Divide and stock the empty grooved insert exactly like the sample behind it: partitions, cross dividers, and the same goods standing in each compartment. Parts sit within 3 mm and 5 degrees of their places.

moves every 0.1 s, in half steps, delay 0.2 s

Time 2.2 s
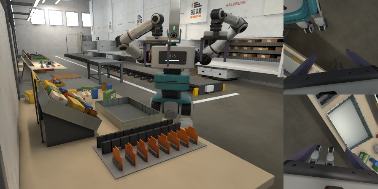C515 R526535553500600500402500518128e468500592 L612527557500600500598500483128e667470604

L499500498 B500500539
B500500530
B500500520
B500500510
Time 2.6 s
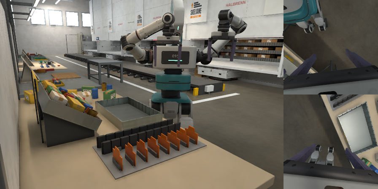C515 R540535549500600500400500504128e479500579 L625527564500600500600500496128e673470620

R497500499 L497500499 B502500503
B510500500
B521500500
B532500500
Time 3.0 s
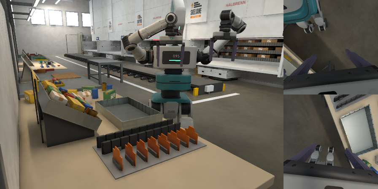C515 R543535548500600500400500501128e482500575 L628527565500600500600500499128e674470624

B542500500
B550500500
B556500500
B561500500
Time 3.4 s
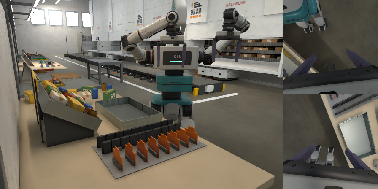C515 R543535533500600500400500501128e481500562 L627527550500600500600500499128e674470610

B564500500
B565500500
B564500500
B562500500
